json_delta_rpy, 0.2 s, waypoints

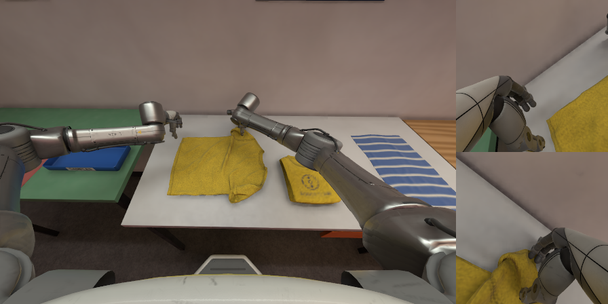R 803 -74 843, -15 0 -99, 99 -1 -15, 55, tips 13 15 134, 25 87 135, 7 87 135, -12 88 131. L 715 255 916, 8 0 -100, -100 0 -8, 55, tips 13 -15 134, 25 -86 136, 7 -86 135, -11 -87 131. Base. Head 0 50. Camera 133 2 1450, 64 0 -77, 0 -100 0

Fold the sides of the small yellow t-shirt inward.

{"right": {"position": {"x": -1.3, "y": -0.9, "z": 3.6}, "rotation": {"roll": 0.4, "pitch": 0.0, "yaw": 0.0}, "grip": 0.55, "thumb": {"thumb_x": 0.0, "thumb_y": -1.0, "thumb_z": 0.0}, "index": {"index_x": 0.6, "index_y": 0.9, "index_z": 0.2}, "middle": {"middle_x": -1.0, "middle_y": 3.0, "middle_z": 1.0}, "ring": {"ring_x": 0.0, "ring_y": 0.2, "ring_z": 0.0}}, "left": {"position": {"x": 4.2, "y": -3.0, "z": -8.5}, "rotation": {"roll": -0.1, "pitch": 0.6, "yaw": 0.0}, "grip": 0.51, "thumb": {"thumb_x": 0.0, "thumb_y": -2.0, "thumb_z": 0.0}, "index": {"index_x": 0.0, "index_y": 0.9, "index_z": 0.0}, "middle": {"middle_x": 0.0, "middle_y": 0.9, "middle_z": 0.0}, "ring": {"ring_x": 0.0, "ring_y": 3.0, "ring_z": 0.0}}, "base": {"forward": 0.0, "left": 0.1, "turn_left": 0.0}}
